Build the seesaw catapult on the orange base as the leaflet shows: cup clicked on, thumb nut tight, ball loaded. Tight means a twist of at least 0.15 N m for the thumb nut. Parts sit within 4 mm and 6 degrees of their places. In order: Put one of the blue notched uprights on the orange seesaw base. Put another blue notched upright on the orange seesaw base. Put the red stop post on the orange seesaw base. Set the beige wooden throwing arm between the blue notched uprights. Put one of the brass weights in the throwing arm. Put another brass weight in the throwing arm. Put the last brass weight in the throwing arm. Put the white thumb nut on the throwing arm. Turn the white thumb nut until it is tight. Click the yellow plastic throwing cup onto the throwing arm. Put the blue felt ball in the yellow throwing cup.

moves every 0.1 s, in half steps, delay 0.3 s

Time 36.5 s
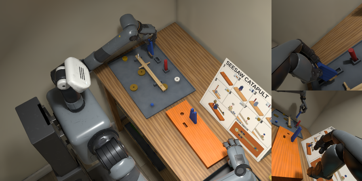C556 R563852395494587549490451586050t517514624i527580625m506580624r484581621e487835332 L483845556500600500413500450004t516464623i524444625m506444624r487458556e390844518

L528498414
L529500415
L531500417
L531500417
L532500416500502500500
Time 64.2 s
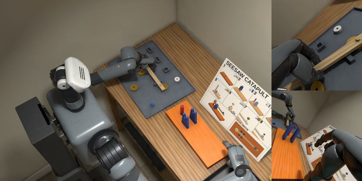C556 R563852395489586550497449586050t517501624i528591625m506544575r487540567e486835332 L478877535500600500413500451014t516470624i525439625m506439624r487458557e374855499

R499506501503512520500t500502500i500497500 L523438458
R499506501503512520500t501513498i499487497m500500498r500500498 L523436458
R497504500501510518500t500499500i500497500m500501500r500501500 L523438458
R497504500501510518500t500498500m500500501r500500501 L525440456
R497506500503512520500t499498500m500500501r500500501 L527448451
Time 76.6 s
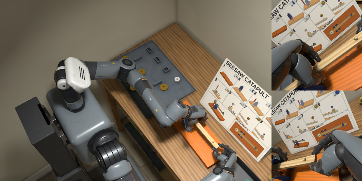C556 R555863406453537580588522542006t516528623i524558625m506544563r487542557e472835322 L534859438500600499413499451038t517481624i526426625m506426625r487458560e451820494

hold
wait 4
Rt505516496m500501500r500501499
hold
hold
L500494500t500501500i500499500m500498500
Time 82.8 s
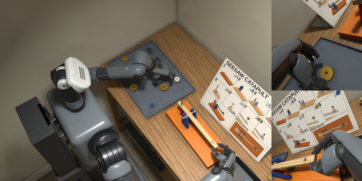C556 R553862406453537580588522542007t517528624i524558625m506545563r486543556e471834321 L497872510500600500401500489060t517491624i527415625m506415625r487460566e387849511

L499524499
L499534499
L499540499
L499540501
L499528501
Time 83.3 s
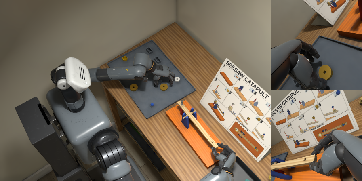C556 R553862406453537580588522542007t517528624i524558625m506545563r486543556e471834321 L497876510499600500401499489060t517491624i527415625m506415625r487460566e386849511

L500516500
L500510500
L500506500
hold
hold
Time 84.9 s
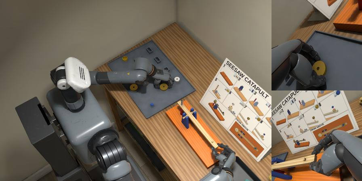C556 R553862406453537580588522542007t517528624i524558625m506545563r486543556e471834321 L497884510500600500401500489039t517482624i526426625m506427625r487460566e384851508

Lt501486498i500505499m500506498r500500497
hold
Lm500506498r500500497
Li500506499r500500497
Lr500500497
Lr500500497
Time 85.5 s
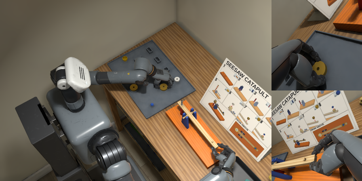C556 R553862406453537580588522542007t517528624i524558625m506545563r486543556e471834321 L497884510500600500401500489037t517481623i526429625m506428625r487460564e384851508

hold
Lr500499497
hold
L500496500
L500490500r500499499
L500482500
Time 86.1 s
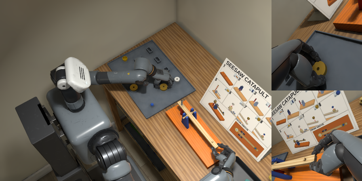C556 R553862406453537580588522542007t517528624i524558625m506545563r486543556e471834321 L497884510500600500401500489037t517481623i526429625m506428625r487459559e384851508

L500476497
L501470496
L506458489t501486498i500507499m500507498r500499499
L512444478t501485498m500508498
L516434470t501483497i499508498
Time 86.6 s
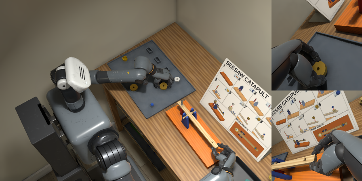C556 R553862406453537580588522542007t517528624i524558625m506545563r486543556e471834321 L497881510499600500401499489037t517482623i526429625m506428625r487458557e385850509

L516430470
L516430470
L515430469
L516436465
L517442461
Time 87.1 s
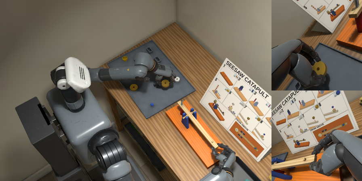C556 R553862406453537580588522542007t517528624i524558625m506545563r486543556e471834321 L500866504500600500401500489036t516481624i526429625m506428625r486457556e392849511

Rt504517495i499486495 L522450454
L525460445
L526468438
L526470435
L528472434
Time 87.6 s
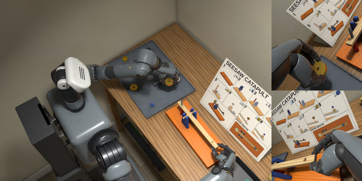C556 R553862406453537580588522542007t517528624i524558625m506545563r486543556e471834321 L505849493499600500401500489036t516481624i526429625m506428625r486457556e406846511

L528472434
L525476439
L522484445
L517496458
L512506472
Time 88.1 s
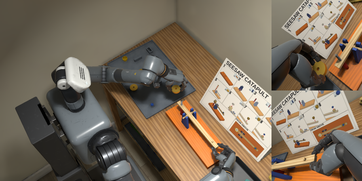C556 R553862406453537580588522542007t517529623i525559625m506545563r486543556e471834321 L513841476499600500401499488036t516481624i526429625m506428625r486457556e422844506

L509512480
L507514485
L506514489
L504510493
L501504496
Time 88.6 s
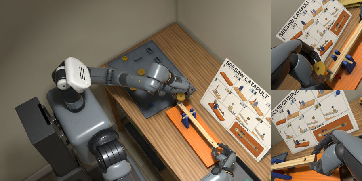C556 R553862406453537580588522542007t517529623i525559625m506545563r486543556e471834321 L518841465499600500401499489036t516481624i526429625m506428625r486457556e428842501

L500502497
hold
hold
hold
hold
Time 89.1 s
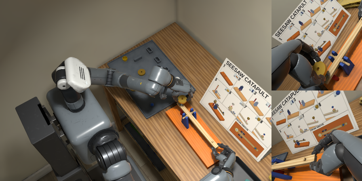C556 R553862406453537580588522542007t517529623i525559625m506545563r486543556e471834321 L519843463499600500401499489036t516481624i526429625m506428625r486457556e428843500

L499500501501500501500
L496502501
L496504501501500501500
L497504500
L500504500501500501500
L500504500
hold
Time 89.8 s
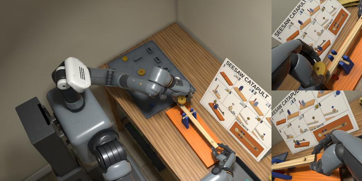C556 R553862406453537580588522542007t517529623i525559625m506545563r486543556e471834321 L518844463499600501401499489036t516481624i526429625m506428625r486457556e428843501

L499502501
L499502501
L499502499
hold
L500500500
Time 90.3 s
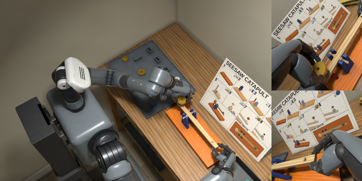C556 R553862406453537580588522542007t517529623i525559625m506545563r486543556e471834321 L518845463498600502401498489036t516481624i526429625m506428625r486457556e428843501

hold
hold
L499502501
L500504500
L499510499
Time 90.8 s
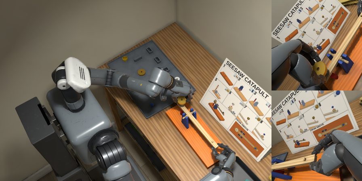C556 R553862406453537580588522542007t517529623i525559625m506545563r486543556e471834321 L518846463498600502401498489036t516481624i526429625m506428625r486457556e428843501

L499514499t503484497m500509497
L500516500
L500518500
L499520501
L499518501
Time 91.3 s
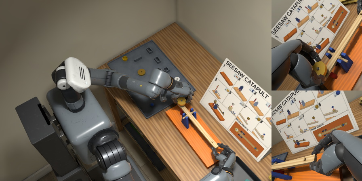C556 R553862406453537580588522542007t517529623i525559625m506545563r486543556e471834321 L518848463498600502401498489036t517481624i526429625m506428625r486457556e427844501

L500516500
L500516500
L500512500
L500508500t500483497m500508498
hold
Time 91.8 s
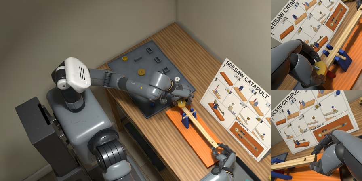C556 R553862406453537580588522542007t517529623i525559625m506545563r486543556e471834321 L518853463498600502401498489036t518481624i526429625m506429624r486457556e424845500

hold
hold
Lt501492499i500504499m500504499
Lt501500500i500501500m500501500
Lt500501500i500499500m500499500
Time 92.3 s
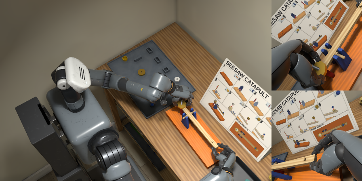C556 R553862406453537580588522542007t517529623i525559625m506545563r486543556e471834321 L518855463498600502401498489036t517481624i526429625m506428625r486457556e424846500

Lt500501500i500498500m500498500
Lt500501500i500498500m500498500
Lt500502500i500497500m500497500
Lt500507500i501491500m500491500r500502504
Lt500507500i501490500m500490500r500503506
Lr500502507
Lt500502500r500501506
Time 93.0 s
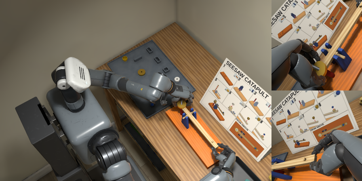C556 R553862406453537580588522542007t517529623i525559625m506545563r486543556e471834321 L518855463498600502401498489043t517485624i526425625m506425625r486457556e424846500

Lr500500504
Lr500500503
hold
hold
hold
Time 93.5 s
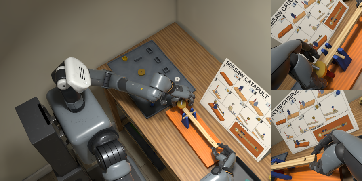C556 R553862406453537580588522542007t517529623i525559625m506545563r486543556e471834321 L518855463498600502401498489058t517491624i527417625m506416625r487460566e424846500

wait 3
L499492501
L499482501
L500468500
L500454500
L499448501
L494452506
L486464522500498500500
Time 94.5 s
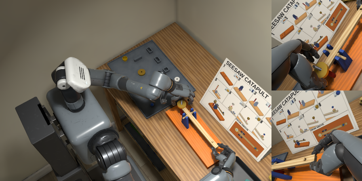C556 R553862406453537580588522542007t517529623i525559625m506545563r486543556e471834321 L518851463498600502401498489058t517491624i527417625m506416625r487460567e425845500

L474480542499496499500
L461492560499496499500
L454500570499496499500
L451510573499494499500e436512532
L452516572500494500500
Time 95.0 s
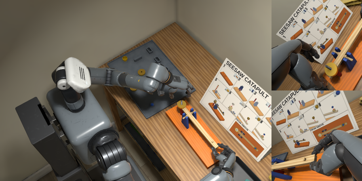C556 R553862405453536580588522542007t517529623i525559625m506545563r486543556e471834321 L515841468499600501401499487058t517491624i527417625m506416625r487460567e426843502

L455522569500496500500
L455528566500496500500
L454532565500496500500
L454534565501496501500
L453536566501494501500
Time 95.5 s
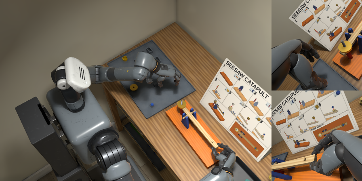C556 R553862406453537580588522542007t517529623i525559625m506545563r486543556e471834321 L502844488500600500402500483058t517491624i527417625m506416625r487460567e408847510

L453534566
L454534567500496500500
L454534567500494500500
L455534566
L455532566500496500500
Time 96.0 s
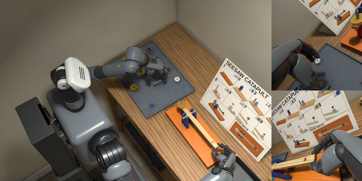C556 R553862406453537580588522542007t517529623i525559625m506545563r486543556e471834321 L489853506500600500402500479058t517491624i527417625m506416625r487460567e387849512

L455532566501494501500
L454534565
L455536563500496500500
L457536559500496500500
L468538542
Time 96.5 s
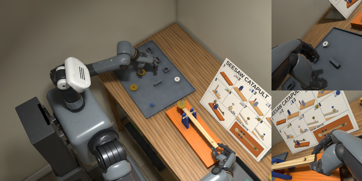C556 R553862406453537580588522542007t517529623i525559625m506545563r486543556e471834321 L476862525500600500403500474058t517491624i527417625m506416625r487460567e370847510

L483540525500498500500
L494540511
L499542504
L500542500
L499538499
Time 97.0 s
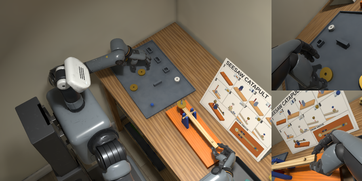C556 R553862406453537580588522542007t517529623i525559625m506545563r486543556e471834321 L467873538500600500404500472059t517491624i527417625m506416625r487460567e360846506

L499526499
L500516500
L500510500
hold
L500502500
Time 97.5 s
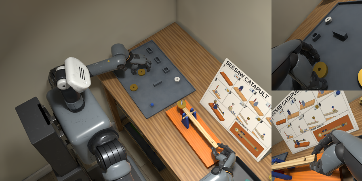C556 R553862406453537580588522542007t517529623i525559625m506545563r486543556e471834321 L466883538499600500404499472059t517491624i527417625m506416625r487460567e359847504

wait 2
Lt500498500i500503500m500503500
Lt500495500i500505500m500505500
Lm500505500
Lt500496500i500505500m500506500
Lt500496500i500505500m500506500
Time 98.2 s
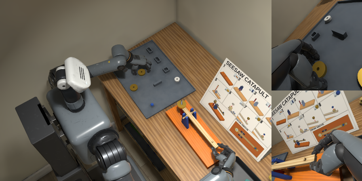C556 R553862406453537580588522542007t517529623i525559625m506545563r486543556e471834321 L467884538500600500404500472058t517491624i527417625m506416625r487460567e359848503

Lt500496500i500505500m500506500
Lt500496500i500505500m500506500
Lt500496500i500505500m500506500
Lt500501500i500505500m500506500
Lt500497500i500501500m500502499
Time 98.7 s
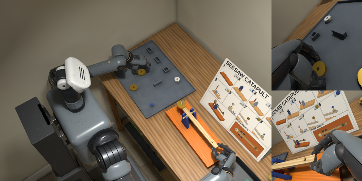C556 R553862406453537580588522542007t517529623i525559625m506545563r486543556e471834321 L467884538500600500404500472043t517484624i526425625m506425625r487460567e359848503

Lt501490498i500503499m500504498r500500498
Lt501483497i500505499m500505498r500500497
Lt501482497i500506499m500507498r500500497
Lt501486498m500507498r500500497
Lt501489498i500505499m500506498r500500497
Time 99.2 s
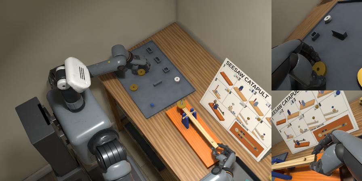C556 R553862406453537580588522542007t517529623i525559625m506545563r486543556e471834321 L467884538500600500404500472037t517482624i526429625m506429625r487460566e359848503

Lr500500497
Lr500500497
Lr500500497
L500496500
L499492499
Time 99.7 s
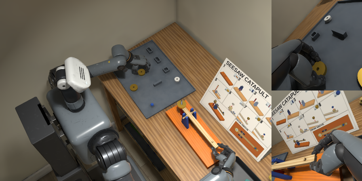C556 R553862406453537580588522542007t517529623i525559625m506545563r486543556e471834321 L467884538500600500404500472037t517482623i526429625m506429625r487460561e359848503

L500484500i500504499r500499499
L500478500
L501472499
L503470494i500505499r500499499
L510466485500502500500t501487498i500506499m500507498
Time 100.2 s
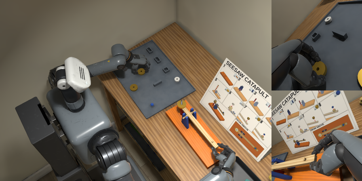C556 R553862406453537580588522542007t517529623i525559625m506545563r486543556e471834321 L467882538500600500404500471037t517482623i526429625m506429625r487459558e359847504

L519460473500504500500t501485498i500507499r500499499
L529452461500508500500t501484497m500508497
L536446451500510500500
L537444447500508500500
L537446444500508500500
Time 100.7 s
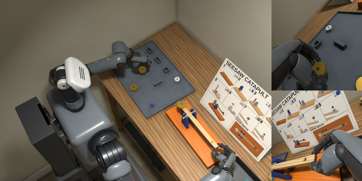C556 R553862406453537580588522542007t517529623i525559625m506545563r486543556e471834321 L470873534500600500404500474036t517482624i526429625m506429625r487458557e361847506

L537446444500510500500
L537446444500510500500
L537448444500508500500
Rt504516495i499484494 L539450445500508500500
L539456442497510500500
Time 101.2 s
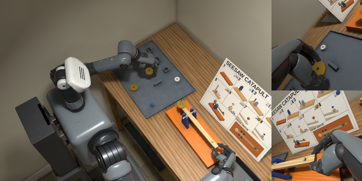C556 R553862406453537580588522542007t517529623i525559625m506545563r486543556e471834321 L480858519500600501402500482036t517481623i526429625m506429624r486458556e373847512

L542464437497510500500
L545474434500508500500
L543482433500508500500
L545484431499510499500
L547482431499510499500
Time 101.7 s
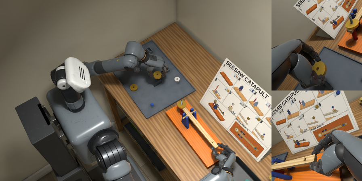C556 R553862406453537580588522542007t517529623i525558625m506545563r486543556e471834321 L491846502499600500400499491036t517481623i526429625m506428624r486458556e391846516

L547482431500508500500
L547484431500508500500
L546482430500510497500
L545482431500508497500
L539488442500506500500
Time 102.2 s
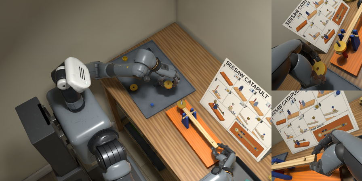C556 R553862406453537580588522542007t517529623i525558625m506545563r486543556e471834321 L505842483499600500400499499036t517481623i526429625m506428624r486458556e410844514

L532498452500506500500
L520508466499504499500
L513512479
L507514485
L506514486
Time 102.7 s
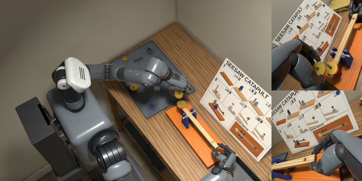C556 R553862406453537580588522542007t517529623i525558625m506545563r486543556e471834321 L516839467499600501400499506036t517481623i526429625m506428624r486458556e425840508

L504512490
L503506494
L501502499
L500500500
hold
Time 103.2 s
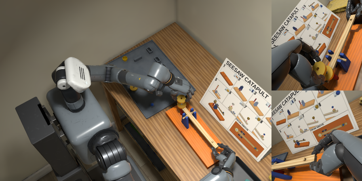C556 R553862406453537580588522542007t517529623i525558625m506545563r486543556e471834321 L518843463500600500400500506036t517481623i526429625m506428624r486458556e427841506

hold
L500500500
L500502500
L500504500
L500506500
L500506500
L497506500
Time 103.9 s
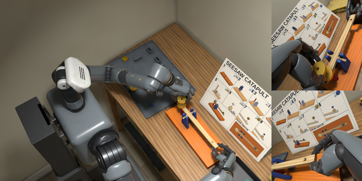C556 R553862406453537580588522542007t517529623i525558625m506545563r486543556e471834321 L518844463500600500400500506036t517481623i526429625m506428624r486458556e426841505

L497506500
L500504500
L500502500
L500502500
Li500508498m500507498
